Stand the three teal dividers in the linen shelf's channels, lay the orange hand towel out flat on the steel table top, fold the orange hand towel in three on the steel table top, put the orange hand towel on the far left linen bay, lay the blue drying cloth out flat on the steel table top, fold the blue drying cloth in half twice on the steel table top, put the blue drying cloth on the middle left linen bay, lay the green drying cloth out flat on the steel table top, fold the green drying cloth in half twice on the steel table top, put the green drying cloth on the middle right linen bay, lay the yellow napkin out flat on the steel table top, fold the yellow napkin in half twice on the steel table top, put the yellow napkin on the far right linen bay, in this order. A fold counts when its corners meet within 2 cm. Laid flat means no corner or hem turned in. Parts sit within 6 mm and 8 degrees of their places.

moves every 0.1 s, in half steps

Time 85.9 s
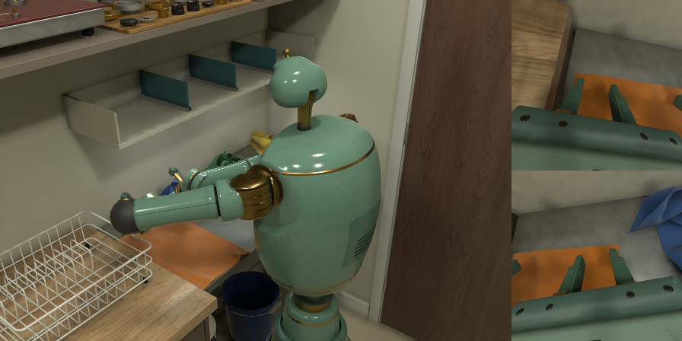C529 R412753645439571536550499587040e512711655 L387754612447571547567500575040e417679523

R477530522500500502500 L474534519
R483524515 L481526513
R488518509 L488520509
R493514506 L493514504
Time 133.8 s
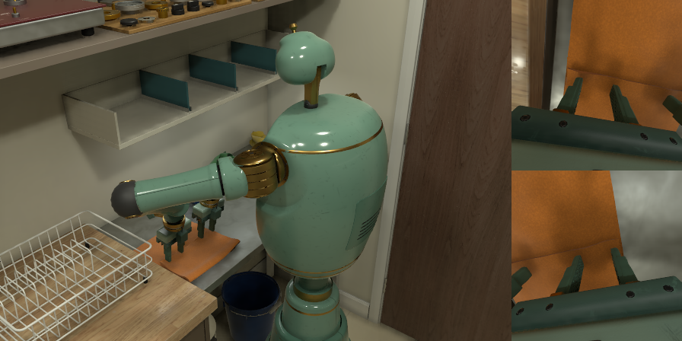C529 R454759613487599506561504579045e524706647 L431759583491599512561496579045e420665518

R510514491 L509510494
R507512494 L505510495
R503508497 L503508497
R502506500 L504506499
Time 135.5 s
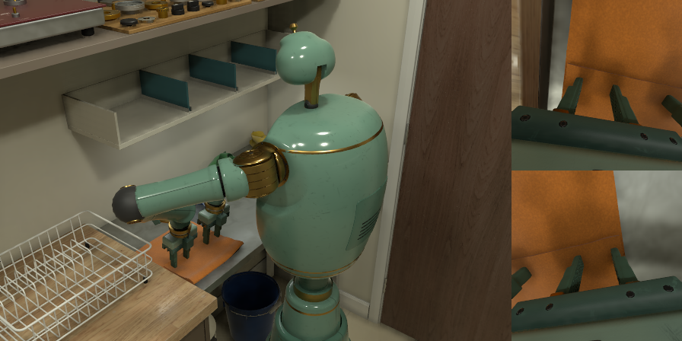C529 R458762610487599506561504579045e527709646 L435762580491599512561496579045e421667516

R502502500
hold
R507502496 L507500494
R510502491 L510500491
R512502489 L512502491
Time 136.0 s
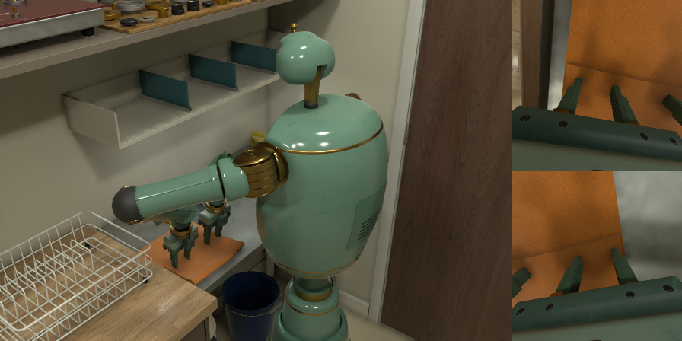C529 R460762609487599506561504579045e527709646 L436762579491599512561496579045e421667516

R514502490e511510495 L512502491
R515502492 L514502488500500498500
R512500491 L514502488
R512500491 L514502488
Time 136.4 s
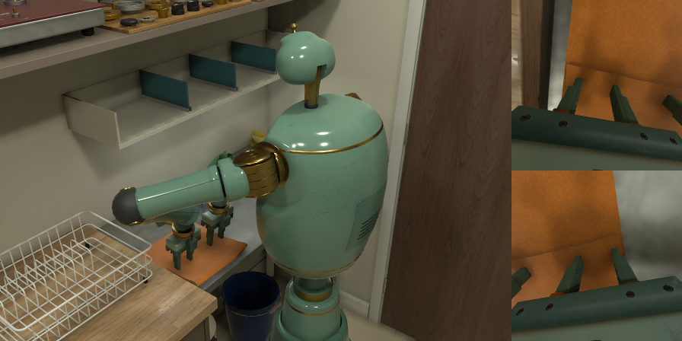C529 R462762607486599506561504579045e529711645 L439762577491599512561496579045e421667514

R512502491 L512502491
R509502496 L509502494
hold
R502500500
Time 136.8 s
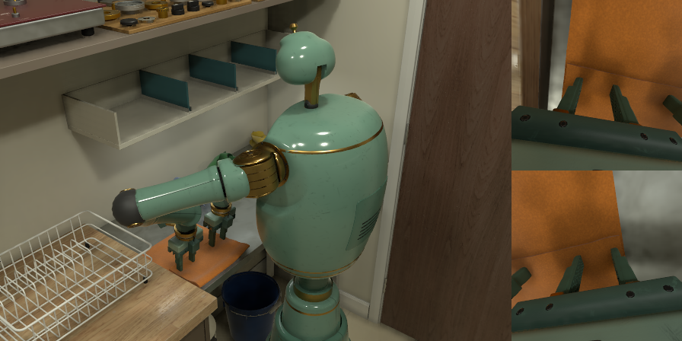C529 R464762606487599506561504579045e530711645 L441762576491599512561496579045e422668513

hold
R500500500 L500500500
R497492503 L499492502
R493482506500500500496 L495480505500500500497
R490470511 L488470509
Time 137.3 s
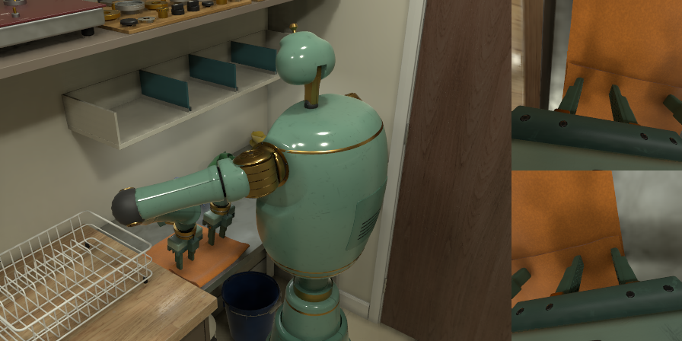C529 R463760607487599506561504579041e529711646 L440760576491599512561496579042e421666513

R487464514500502500500 L484466510500498500500
R486474516498510499500 L480476509500490500500
R484488517496522499500 L478486510498480499500
R486496516495528497500 L478494512498472499500
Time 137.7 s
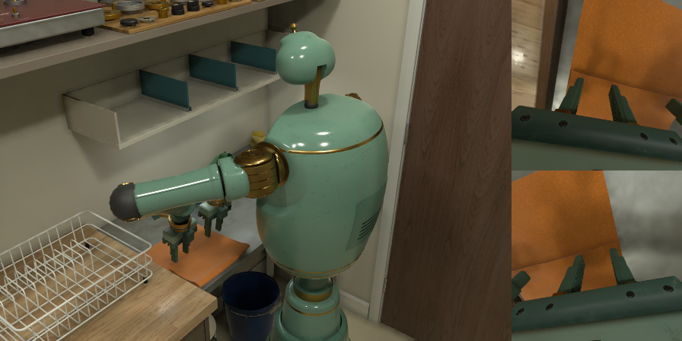C529 R460755610488599505568505573041e527709647 L436755578491599510555496583042e421663514

R484496517495530497500 L479496514498468499500
R484496517493532498500 L480496511498468499500
R485496514493532498500 L480494509498470499500
R487496516495530497500 L480494509498468499500
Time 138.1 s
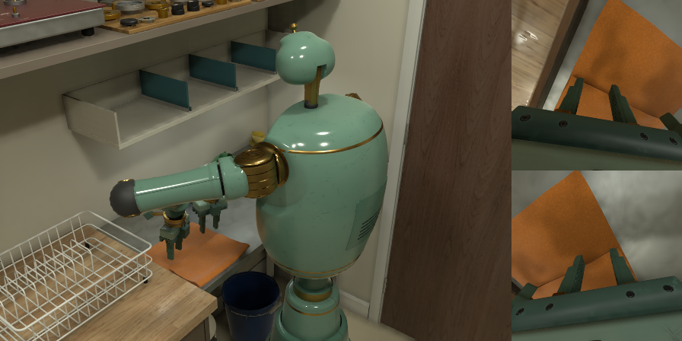C529 R456754613491600503583506555041e524707646 L431754581490599506534497594042e420662517

R486496516495530497500 L480494511498468499503
R486496516493532498500 L480496511498470499500
R486496518493532498500 L480498511498468499496
R486496518495530497500 L480498509498468499500
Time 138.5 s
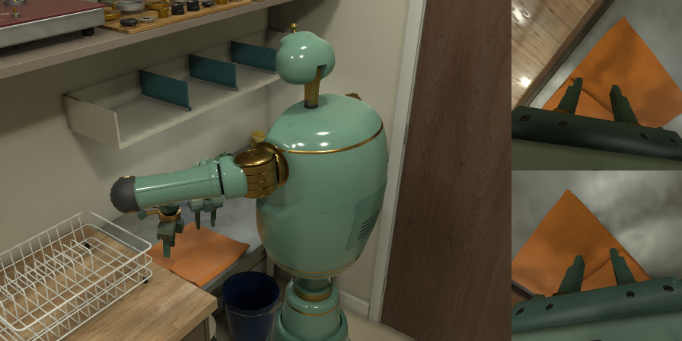C529 R453754617494600500594506534041e522706646 L426753583491600502510499599043e420662520

R486498516495532497503 L480496511498470500497
R486498516495532497500 L480498509498470500500
R484498519493532498496 L480498509498468499500
R484498517493530498500 L480498511498468499500
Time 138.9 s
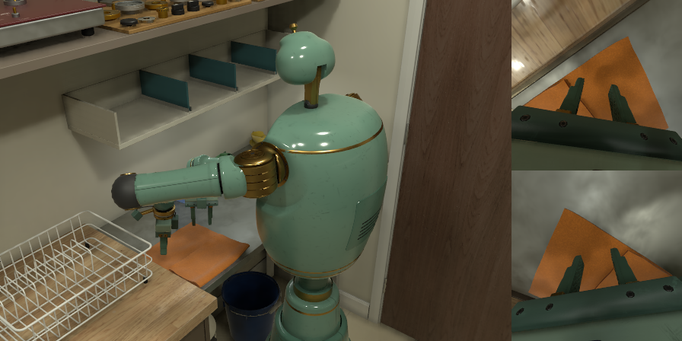C529 R449753621496600497599504510040e520704645 L422753585491600498486501599040e420662524

R484498517495530497500 L478498512498468499500e499492521
R484498517495532497500 L478498510498468499503
R486496516493532498500 L480498509498470499500
R485496514493530498500 L482500511498470499500
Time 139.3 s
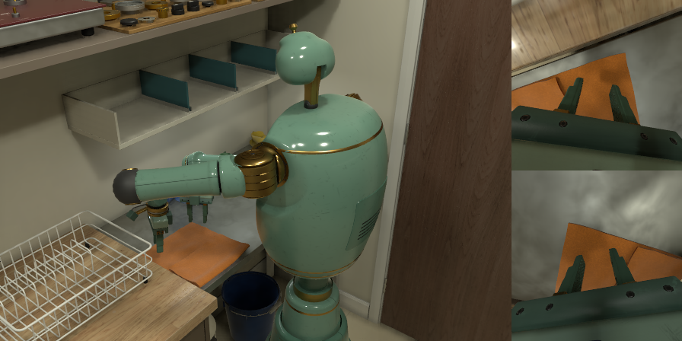C529 R446753625498600493599501486040e518702645 L417753587494600495463503593043e420661528

R485498514495530497503 L482500511498468499495
R486500516495532497500 L480500509498468499500
R486498518496532499496 L480498509498468500500
R486498516496532499500 L480496509498468500500
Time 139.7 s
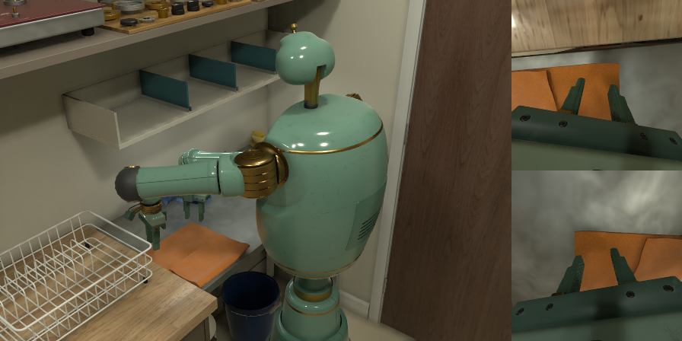C529 R442753628498599489593498463042e515699644 L412753590496600491442505581038e420661532

R486498516493530498500 L482496509500470498500
R485498514493528498500 L484498508500472498500
R487498514495526497500 L485500508498476499500
R490498511498520499500 L489498507498480500500
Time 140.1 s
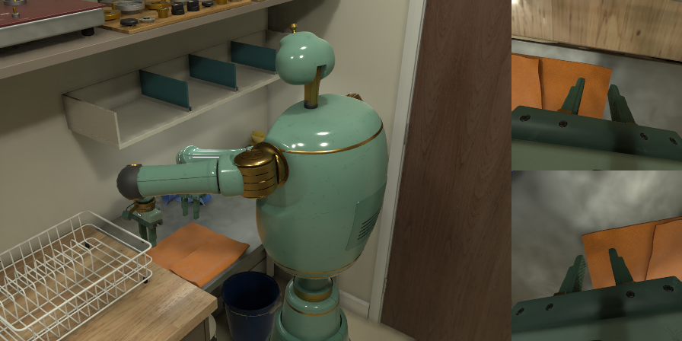C529 R439753631497599486584495446038e513697644 L409753591499599490427506568038e421662535

R494500508498514500500 L493498504500486500500
L496498501500494500500
R500498500500502500500 L500498500500498500500
hold
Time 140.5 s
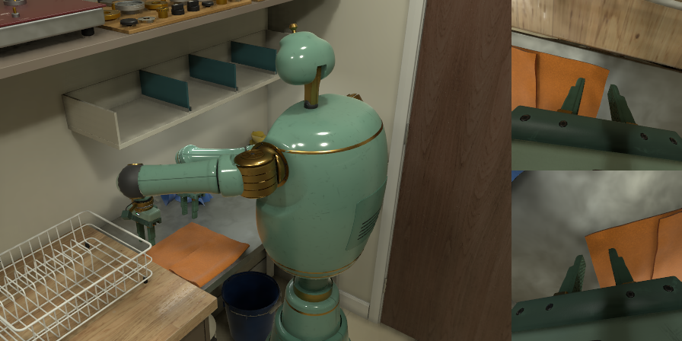C529 R438753632496599485579493439038e512696644 L407752592500599489421507562038e421662536

hold
R502516501 L497516497
R505532503 L495530495
R505534503 L495534497
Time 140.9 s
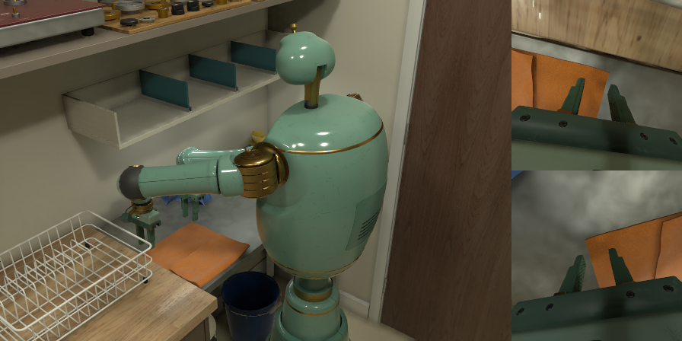C529 R438756633497599485579493439038e513696643 L407756592500599489421507561038e421664537

R504528501 L498528499
R504522501 L500520498
R504516501 L500516498
R502510500 L500512500
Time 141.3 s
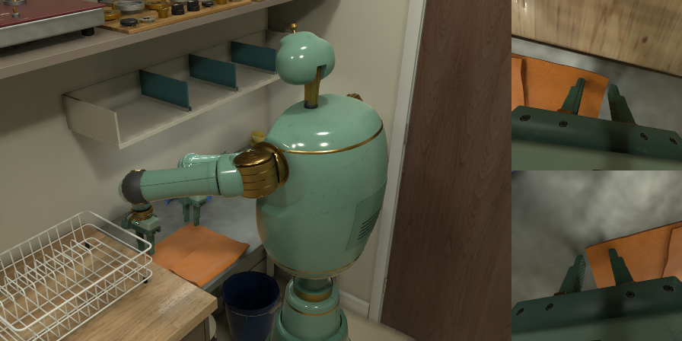C529 R439761633497599485579493439038e513697642 L406761591500599489421507562038e422668538

R500510500 L502510500
R500508500 L502508500
R500506500 L502508500
L502506501
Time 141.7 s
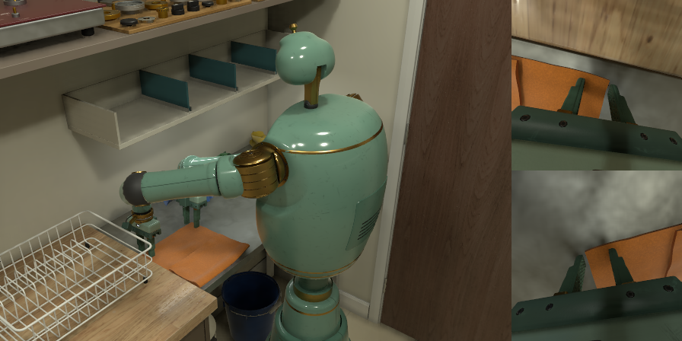C529 R439763633496599485579493439038e513697642 L406763591500599489421507562038e422669539

R502502500
hold
L500500500
hold
hold
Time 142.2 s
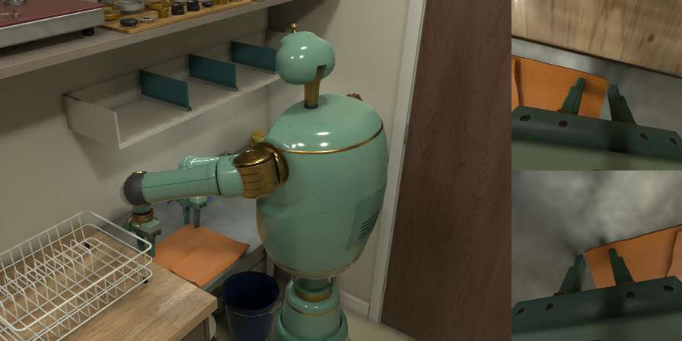C529 R439763633497599485579493439038e513697642 L406763592500599489421507562038e423669539

R501500498500500500495 L502500500500500500493
R503500497500500500490 L503500497500500500490
R503500497 L503500497e498492500
R503502497500500500494 L503500497500500500494
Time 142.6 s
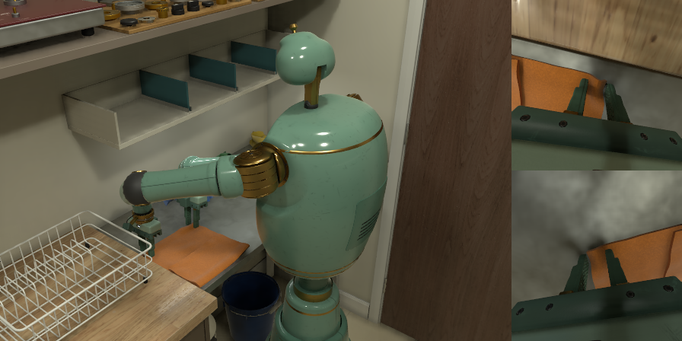C529 R440763632497599485579493439023e513698642 L407763591500599489421507562022e422669539

R503502497 L503498497
R503502497500500500495 L503500495500500500496
R505502495 L505500495
R505502497500500500496 L505500495500500500495
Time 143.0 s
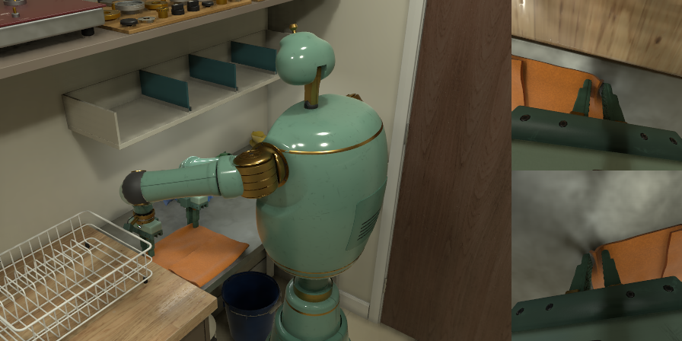C529 R440763632497599485579493439017e514699642 L408763591501599489421507562018e422668538

R505502497 L505500497
R505502497500500500496 L503500497500500500496
R505502497 L503500497
R505502497500500500497 L505500497500500500497
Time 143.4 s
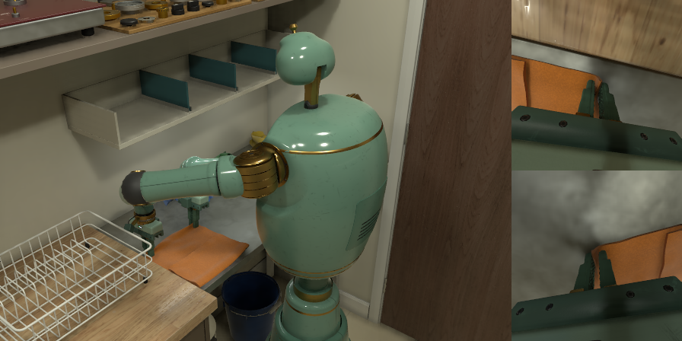C529 R441763631497599485579493439005e515700642 L409763590501599490422507562005e422668537

R505502497 L505500495
R505502497 L505500495
R505502497
R505502497 L503500497
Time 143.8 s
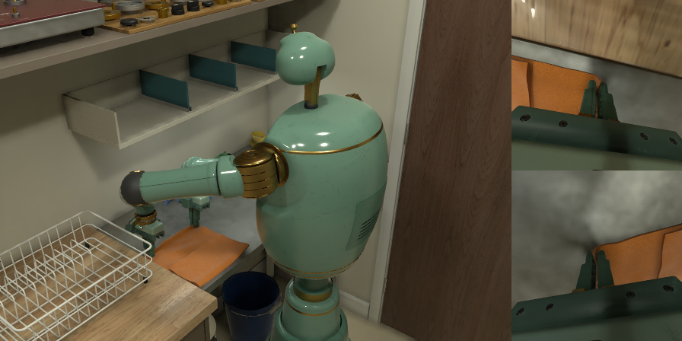C529 R442763631497599485579493438005e516701643 L409763589501599490422507562005e422667536

R503502497500500500490 L502500500500500500490
hold
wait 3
R500500498
hold
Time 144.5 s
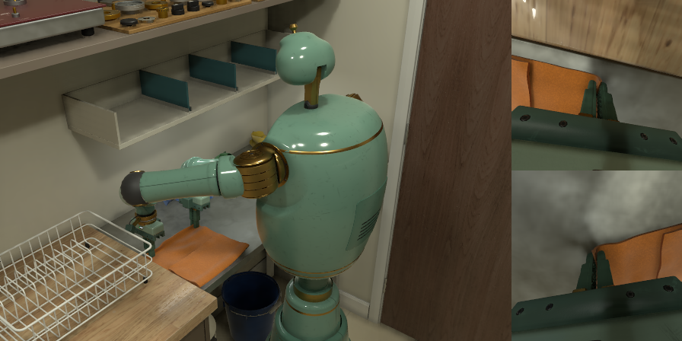C529 R442763630497599485579493438004e516701643 L410763589501599490422507562004e422667536

R498498500 L502498500502500500500
R499496502 L502494500503500497500
R499490502500498502500 L500488500504500499500
R500484500503498503500 L500482500504498501500
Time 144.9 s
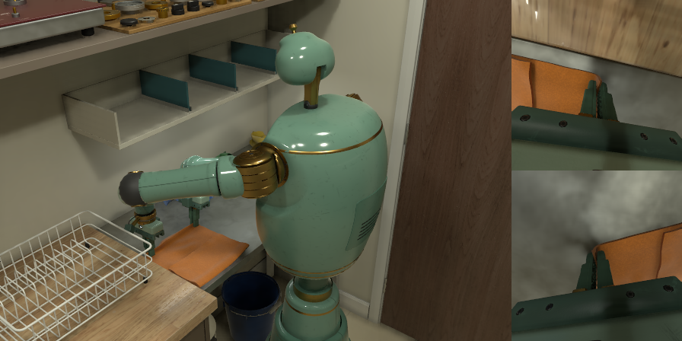C529 R442762631496599485579494439004e516701643 L410762589501600492422506562004e421667535

R502476500503500505500 L502474500505498503500
R504466499503500505500 L504466499505500505500
R505458497503500505500 L505458497505500505500
R507454494506500507500 L507454496505500505500
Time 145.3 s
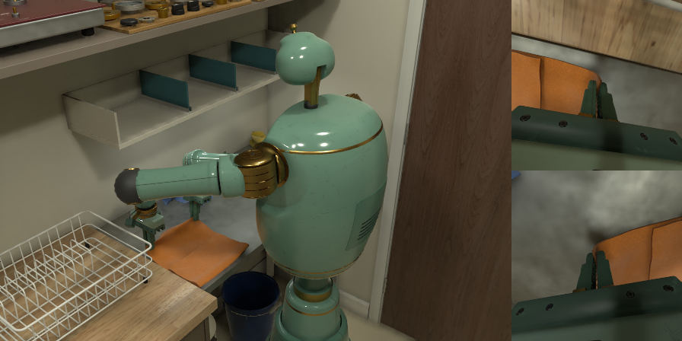C529 R442754630491599488579500439004e519702645 L410754589498600496421501562004e420662530

R507456496506500507500 L507456494506500507500
R507460494506500507500 L506460492504500507500
R506462492506500509500 L510462491506500509500
R511464493509500512500 L510464489509500512500
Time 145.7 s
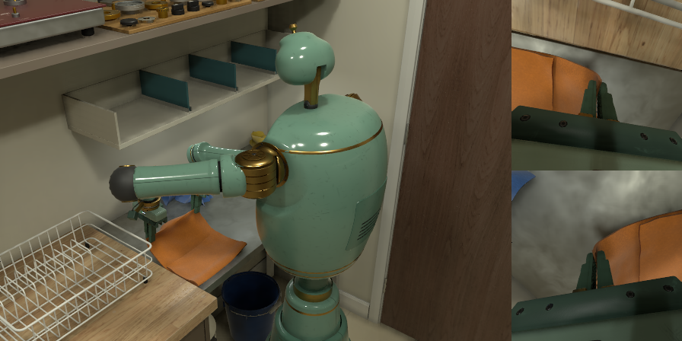C529 R444745629485599493579508439004e521704648 L412745587491600501421493561004e419656524

R514466490511500512500 L514468488512500514500
R517466487511500512500 L517468487512500514500
R519470487509500512500e520514499 L517470487509500512500
R517476487509500510500 L516474490507500511500
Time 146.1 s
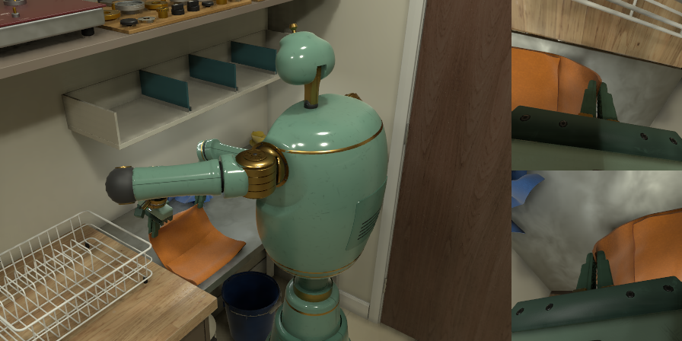C529 R447739627477597500577519440004e526707649 L415739585483598508423481561004e419653516

R514482490506500509500 L512480491506500509500
R510488491505500505500 L508486492506500507500
R505492495
L502498500
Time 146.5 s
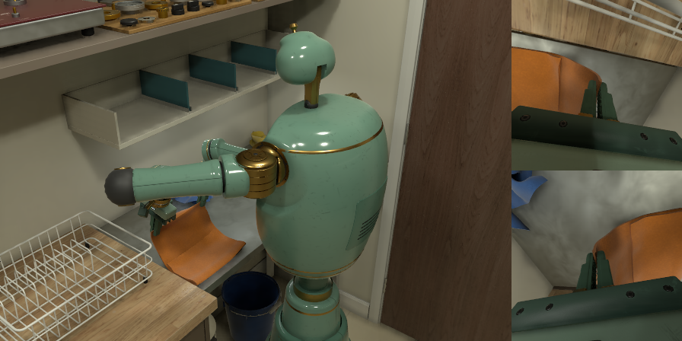C529 R449736625473596504577524440004e527708649 L417736583478597511424476560004e420652512

R500500500500500502500
hold
hold
hold
R500498500
